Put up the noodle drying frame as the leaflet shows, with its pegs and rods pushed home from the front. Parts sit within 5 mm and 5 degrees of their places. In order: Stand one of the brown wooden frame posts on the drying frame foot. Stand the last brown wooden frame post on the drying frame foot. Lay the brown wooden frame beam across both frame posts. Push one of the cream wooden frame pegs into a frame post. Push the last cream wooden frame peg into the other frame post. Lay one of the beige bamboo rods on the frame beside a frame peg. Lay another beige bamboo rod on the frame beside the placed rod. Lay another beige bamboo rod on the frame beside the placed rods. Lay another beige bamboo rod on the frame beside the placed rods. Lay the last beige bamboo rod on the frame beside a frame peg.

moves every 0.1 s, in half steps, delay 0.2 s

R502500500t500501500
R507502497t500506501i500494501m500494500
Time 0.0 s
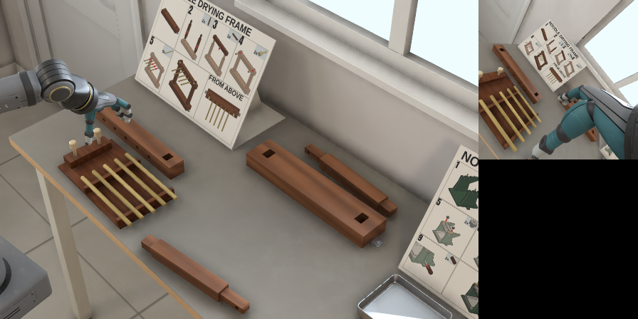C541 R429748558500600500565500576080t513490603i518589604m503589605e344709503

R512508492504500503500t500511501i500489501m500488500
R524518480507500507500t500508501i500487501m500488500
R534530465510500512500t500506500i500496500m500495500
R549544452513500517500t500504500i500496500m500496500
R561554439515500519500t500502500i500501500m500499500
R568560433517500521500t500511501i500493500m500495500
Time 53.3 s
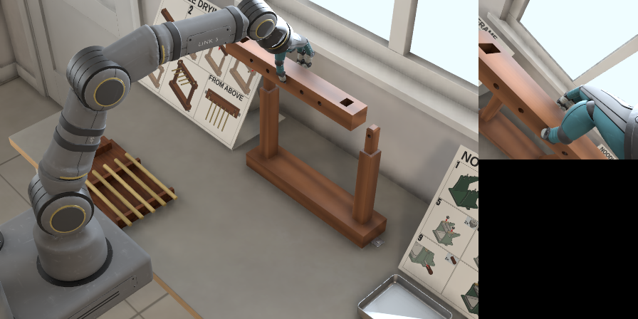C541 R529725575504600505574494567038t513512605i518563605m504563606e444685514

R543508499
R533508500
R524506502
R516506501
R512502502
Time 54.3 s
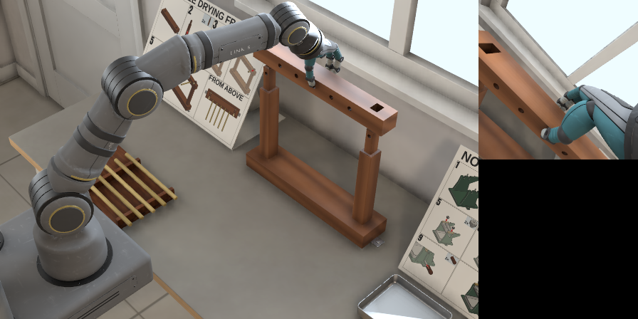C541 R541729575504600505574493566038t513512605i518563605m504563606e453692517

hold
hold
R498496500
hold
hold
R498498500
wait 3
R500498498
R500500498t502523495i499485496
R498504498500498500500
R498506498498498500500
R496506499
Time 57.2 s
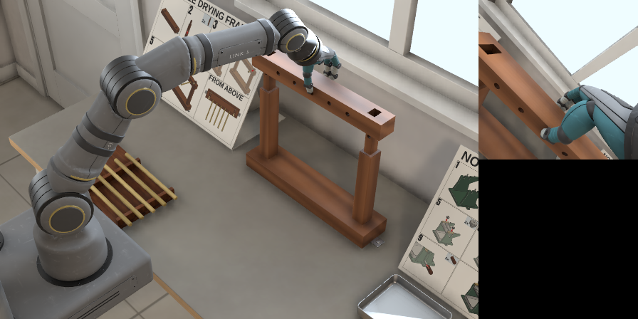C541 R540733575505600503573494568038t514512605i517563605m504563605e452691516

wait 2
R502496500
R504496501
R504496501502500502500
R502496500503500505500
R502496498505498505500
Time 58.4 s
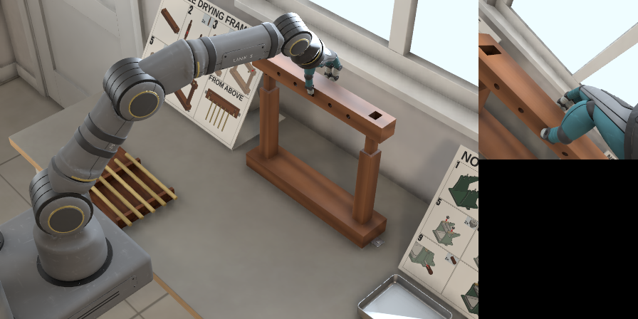C541 R541734575502600507573494568038t514512605i517563605m504563605e454692516

hold
R498498500498500500500
R498498500496500497500
hold
R500500500497500495500t500523495
R500502500497500495500
R500502500495500495500
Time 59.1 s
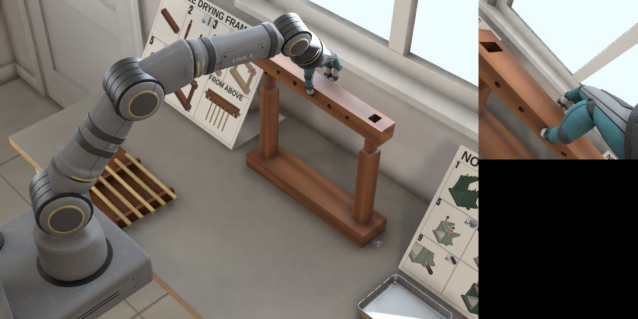C541 R541734575502600506573494568038t514512605i517563605m504563605e453692516

hold
hold
hold
R500500498
R498502498
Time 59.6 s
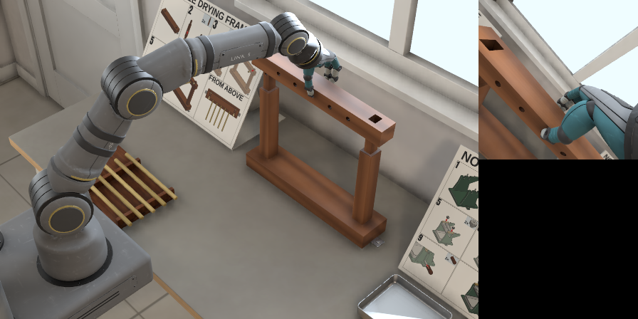C541 R541735575505600503573494568038t513512605i517563605m504563605e453691516

R498504498498500498500
R500506498
R500508498
R502508498
R500510498498500500500
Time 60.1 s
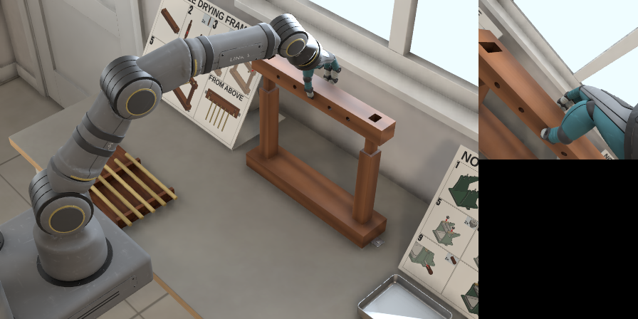C541 R541736575506600502573494568038t513512605i517563605m504563605e452691516

R500510500
R500510500
R500510500
R500510498
R498510498
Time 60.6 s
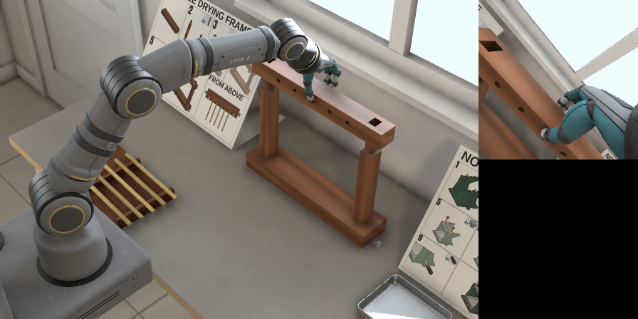C541 R541738575506600501573495568038t513512605i517563605m504563605e452691517

R498508500
R500506500
hold
hold
hold
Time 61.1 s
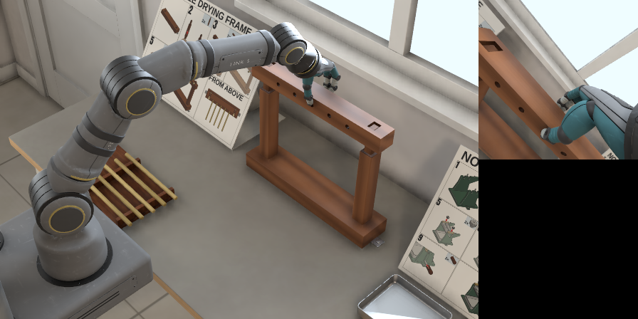C541 R541741575506600502573495568038t513512605i517563605m504563605e453691517

hold
R500498500
R500500500
R500504500
R498508500
R498512498
R498514498
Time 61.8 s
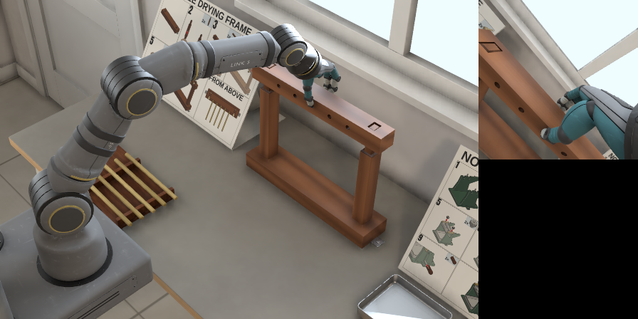C541 R541742575506600502573495568038t513512605i517563605m504563605e453691517

R500514498
R500514500
R500514500
R500514500
R500514500
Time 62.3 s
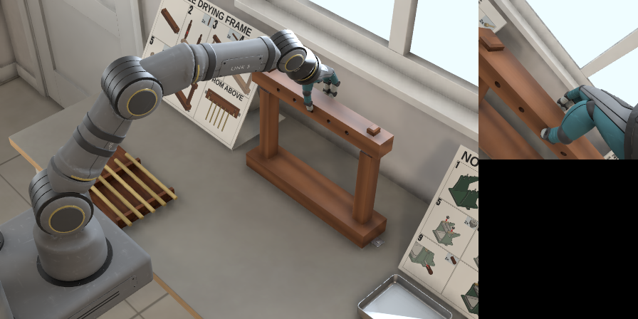C541 R541745575506600502573495568038t513512605i517563605m504563605e453691517

R500512498
R500508498
R500506498
hold
hold
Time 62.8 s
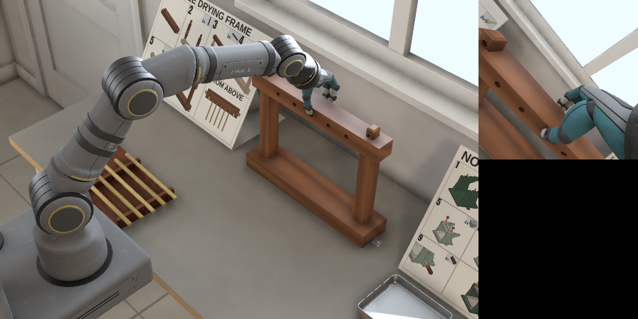C541 R541747575506600502573494568038t513512605i517563605m504563605e453692517

hold
Rt499512499i500492499m500496499
R500500500t500499500i500499500m500499500
Ri500501500m500501500
R500498498t500499500i500502500m500502500
Rt500499500i500502500m500503500
Rt500498500i500502500m500503500
Rt500495500i500507500m500507500
Rt500497500
hold
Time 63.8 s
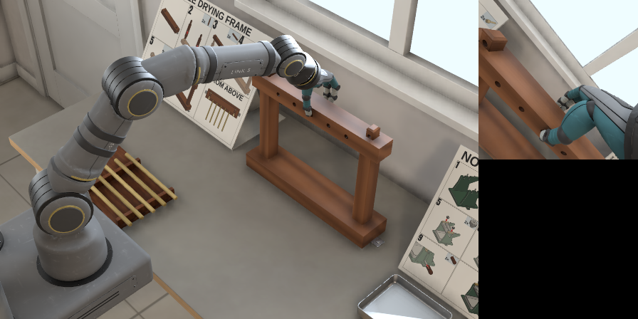C541 R541747575506600502573495568046t513508605i517566605m504567606e453692517

hold
Rt499501500
hold
R500496500
R500492500
R500484500
R500474500
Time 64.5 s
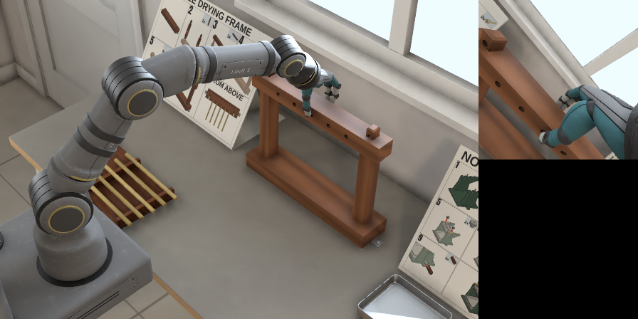C541 R541747575506600502573495568053t513507605i517572605m504572606e453691517

R498462500
R492456499
R479454494
R463458492
R444464486
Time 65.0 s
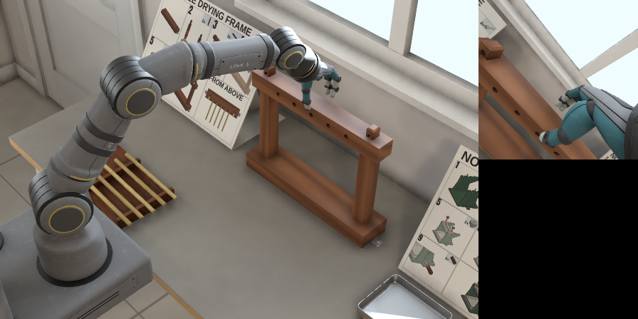C541 R540741575506600501573494569053t512507605i517572605m504572606e451690516

R424472481
R410478479
R401482475
R399482474
R395482474
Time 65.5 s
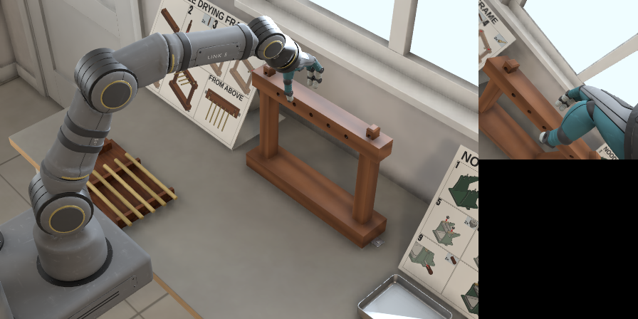C541 R527734572507600502573494568053t512507605i517572605m504572606e438682511

R400482477
R408486480
R425488485500500502500
R445492489
R467494492
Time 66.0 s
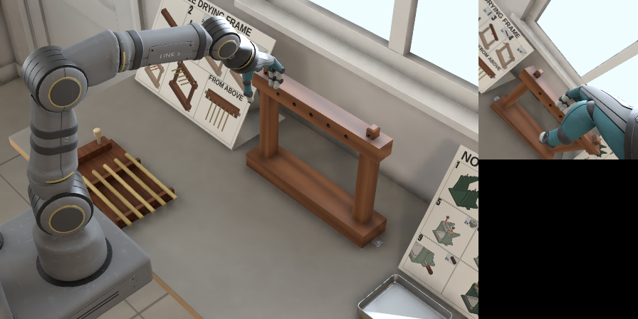C541 R506731567507600502573494568053t512507605i517572605m504572606e420678504

hold
hold
R500500500
hold
hold
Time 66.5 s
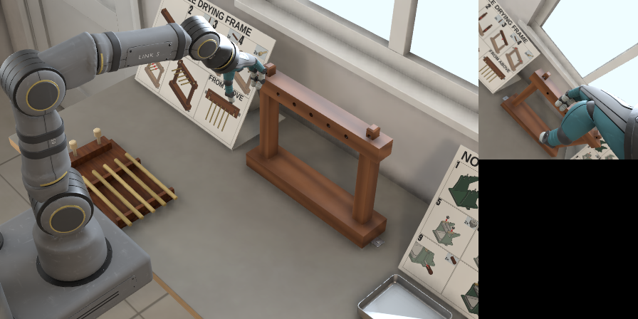C541 R500730566506600502573494568053t512507605i517572605m504572606e416678502

hold
hold
R504500501
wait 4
R499500504
R489508514502496502500
R468520535503488509500
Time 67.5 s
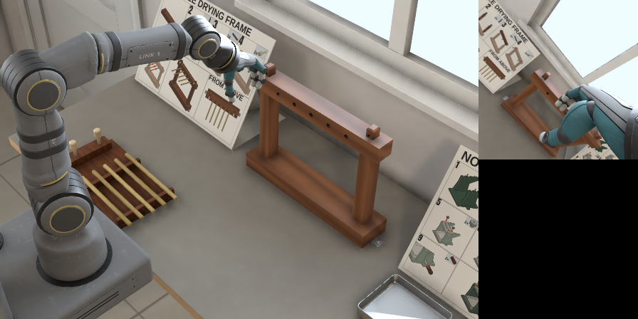C541 R501730566506600502573494568053t512507605i517572605m504572606e416678503

R437536560503476517500
R400550586504464523500
R362564606507452532500
R317574619507442540500
R274580620510432546500
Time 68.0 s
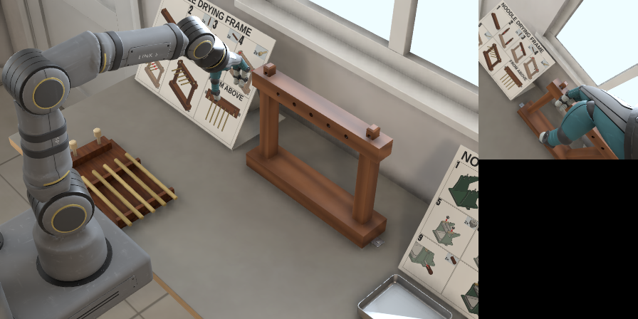C541 R486738579495600504560500580053t512507605i517572605m504572606e417678504

R233580610511426553500
R202574595515426557500
R199564586518438560500
R242556598523472553500
R332552615521518540500
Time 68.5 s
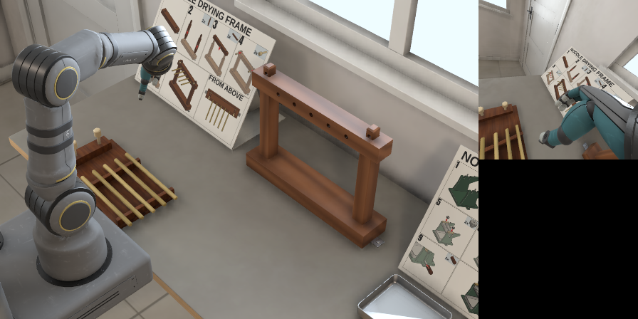C541 R433753601459591501515506599053t512507605i517572605m504572606e421678510

R428554626516560525500
R498562619506586513500
R536574598495598505500
R549586569486602498500
R551590543479602492500
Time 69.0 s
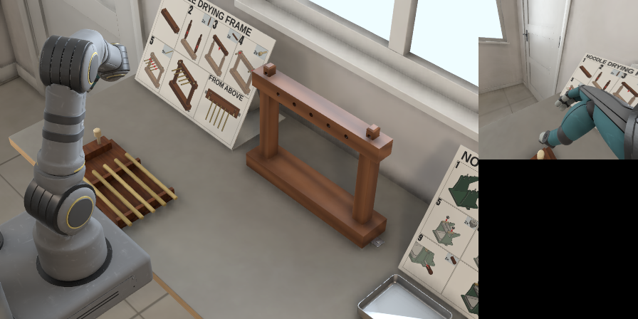C541 R414765625448582525545502589053t512507605i517572605m504572606e428683525

R545588520472598487500
R535582500467592482500
R520574479463584479500e489552575
R503568458457578476500
R490560439455570478500
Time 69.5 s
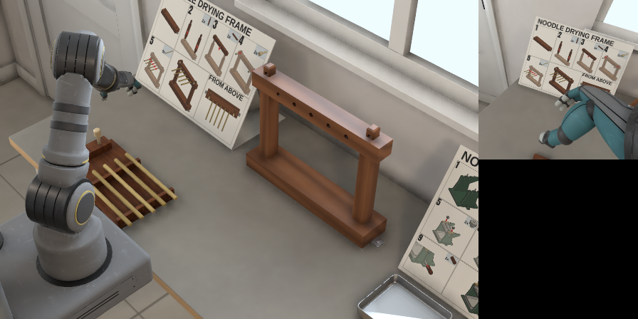C541 R423782630476591535590508542053t512507605i517572605m504572606e426692540

R478552427451562477500
R468540424451552479500
R457526432454542482500
R449508457462530487500
R447494489
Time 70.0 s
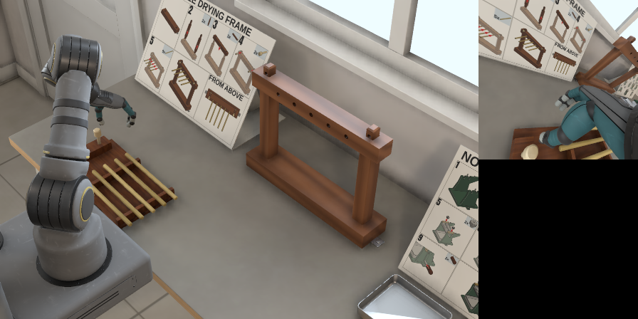C541 R419793617500600509600500500053t512507605i517572605m504572606e421702552

R452484518488506500500
R464482532499498504500
R477482530503496505500
R488488520
R496492510502498502500
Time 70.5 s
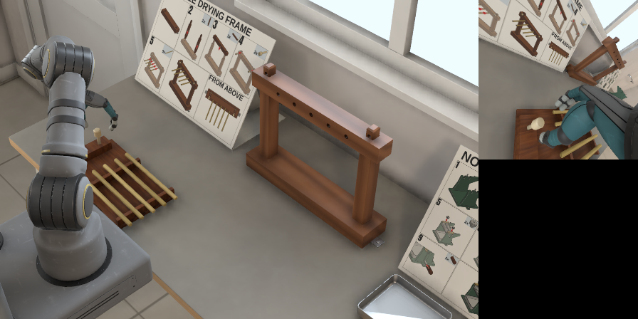C541 R410791618501600499600499494053t512507605i517572605m504572606e416708556

R500498502
hold
hold
R502502500t500504500i501495500m500495500
R502506500
R502512500t500504500i500495500m500495500
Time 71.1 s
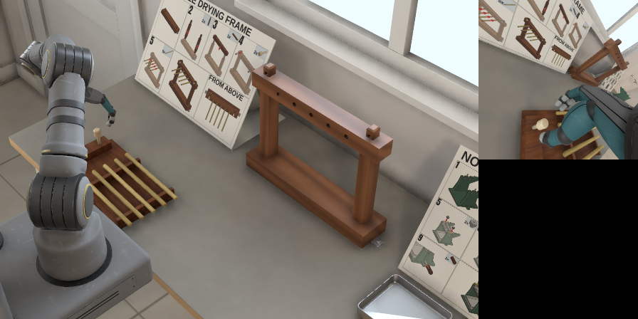C541 R409790619500600500600500495051t512507605i517571605m504571606e416708556

R502518498t500504500i500495500m500494500
R502524498t500504500
R504528501t500504500i500497500
R504530501i500498500
R502528500t501509499i500493499m500497499
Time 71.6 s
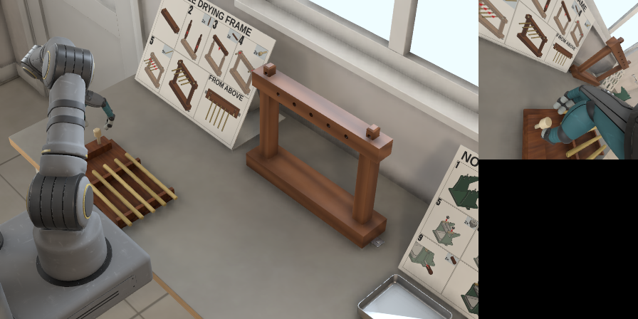C541 R409794619500600500600500495037t513514605i518564605m504563606e416710558

R502520498t500501500i500499500m500500499
R500514500i500501500m500501500
hold
Ri500502500
hold
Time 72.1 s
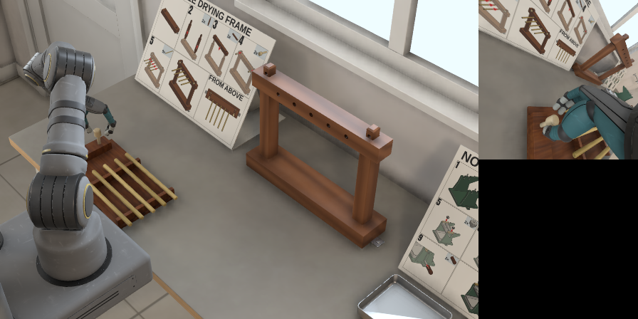C541 R409799619500600500600500495034t513516605i518562605m504563605e416712559

hold
Rt500506500i500496500m500495500
hold
Rt500506500i500496500m500495500
R502500498t500505500i500496500m500495500
Rt500505500i500496500m500495500
Rt500504500i500496500m500495500
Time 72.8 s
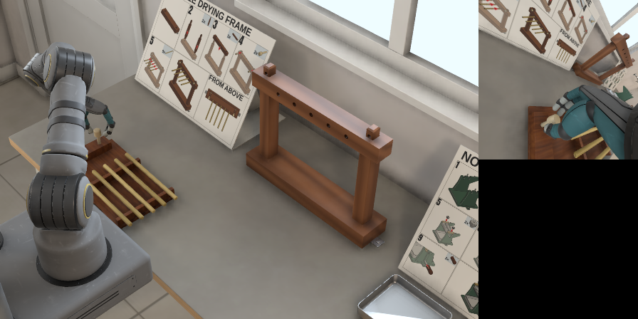C541 R409799620500600500600500495024t513522605i518559605m504558605e416712559

Rt500505500i500496500m500495500
Rt500505500i500496500m500495500
Rt500500499i500496500m500499499
Rt500500499i500495500m500500499
Ri500495500
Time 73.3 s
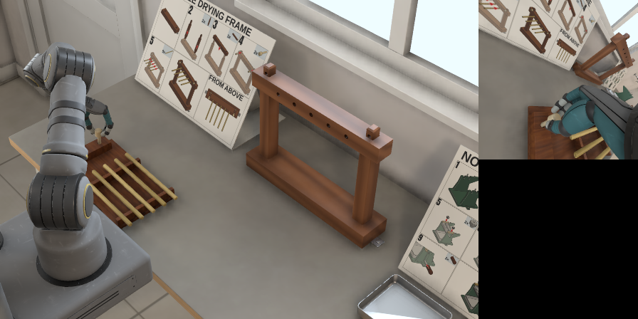C541 R409799619500600500600500495013t513527605i518553605m504552606e416712559

Ri500495500
Rt500504499i500499499m500498499
Rt500510498i499497499m500496499
Rt501514496i499495497m500495498
hold
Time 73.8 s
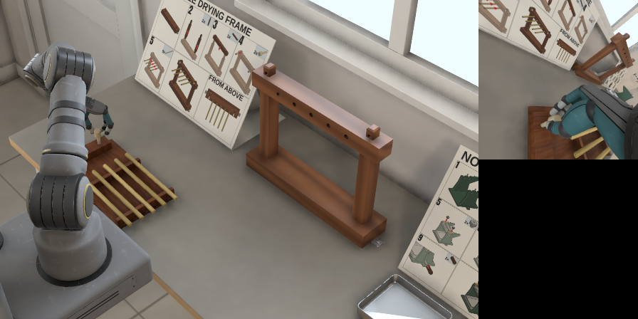C541 R409799619500600500600500495011t513526604i518548605m504552605e416712559

Ri500493497m500494498
Rt500512496
Rt500509497i500495498m500495498
Rt500503499i500499500m500498499
Rt500499500i499502500m500501500
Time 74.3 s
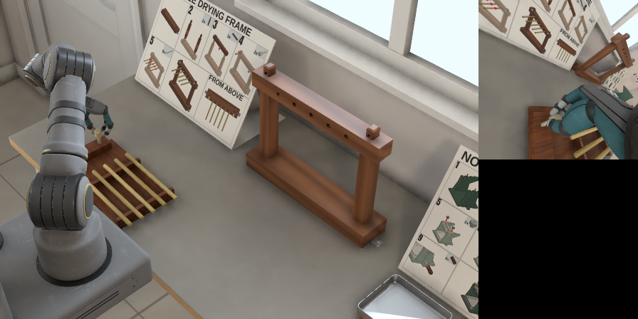C541 R409799620500600500600500495008t513528604i518547604m503553605e416713559

Rt500499500i499503500m501502500
Rt500498500i500503500m501502500
Rt500498500i500503501m500502500
Rt500494500i500507501m500505500
Ri500507501m500504500
Ri500506500
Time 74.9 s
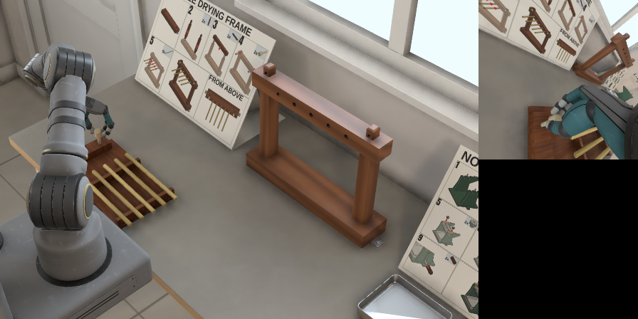C541 R409799619500600500600500495017t513525604i517552605m503556605e416712559

hold
Rt500499500i500502500
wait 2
R500498498
R501498496
R501498494
R501498494
hold
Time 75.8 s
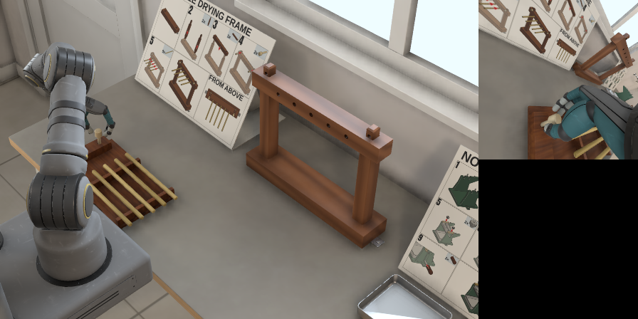C541 R409799619500600500600500495025t513520604i517558605m503559605e416712559

hold
hold
R503500494
R503500492
hold
hold
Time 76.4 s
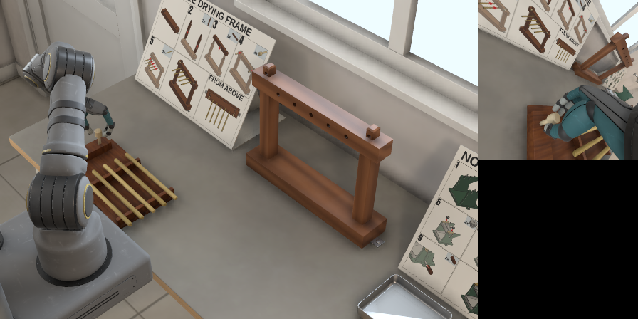C541 R409799618500600500600500495025t513520604i517558605m503559605e416712558

hold
Rt500502500i500498500m500497500
Rt500504500i500495500m500495500
Rm500495500
Rt499504500i500495500m500495500
Ri500495500m500495500
